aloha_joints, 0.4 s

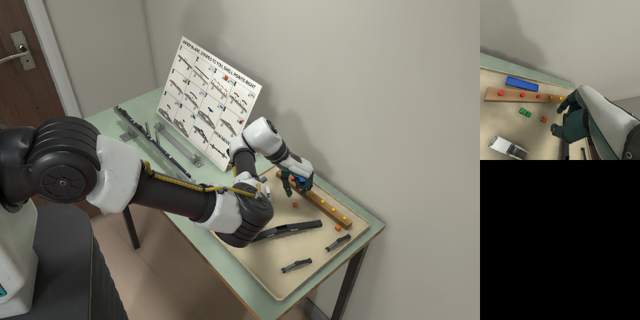R joints -6 52 78 16 -88 90, 259 -666 68, -21 3 -98, -14 -99 0, 13, tips 15 27 124, 15 66 126, 7 44 74, -10 40 66, -22 39 60. Torso joints 451. Base. Camera -462 -330 916, 71 -17 -68, -23 -97 0
[-0.111, 0.905, 1.368, 0.281, -1.541, 1.571, 0.13, 0.015, 0.027, 0.124, 0.015, 0.066, 0.126, 0.007, 0.044, 0.074, -0.010, 0.040, 0.066, -0.022, 0.039, 0.060, 0.451, 0.000, 0.000, 0.000]

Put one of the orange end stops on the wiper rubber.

[-0.090, 0.856, 1.312, 0.227, -1.488, 1.539, 0.13, 0.015, 0.027, 0.124, 0.014, 0.066, 0.126, 0.006, 0.044, 0.074, -0.010, 0.040, 0.065, -0.021, 0.039, 0.059, 0.451, 0.000, 0.000, 0.000]
